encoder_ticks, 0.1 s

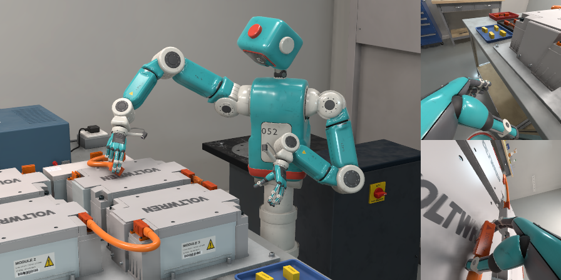R joints -22 133 -27 88 34 23 71, 357 -395 1007, 16 -21 -96, 93 37 7, 55, tips 12 -1 82, 16 65 82, 4 63 83, -6 26 43, -14 26 39. L joints 18 22 -66 144 -16 -104 128, 243 -8 925, 34 -66 -67, -69 -66 29, 63, tips 10 8 81, 14 -69 82, 3 -70 83, -8 -70 80, -19 -69 68. Torso joints 385. Camera 2035 299 1588, -93 -24 -27, -25 97 0
1803,3566,1746,3049,2435,2304,2857,55,12,-1,82,16,65,82,4,63,83,-6,26,43,-14,26,39,2249,2298,1302,3687,1861,863,3504,63,10,8,81,14,-69,82,3,-70,83,-8,-70,80,-19,-69,68,385

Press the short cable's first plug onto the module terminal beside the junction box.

1770,3543,1759,2977,2410,2373,2839,54,10,-1,82,15,63,83,4,63,83,-6,26,43,-14,26,39,2250,2296,1300,3686,1860,862,3504,63,10,8,81,14,-69,82,3,-70,83,-8,-70,80,-19,-69,68,385
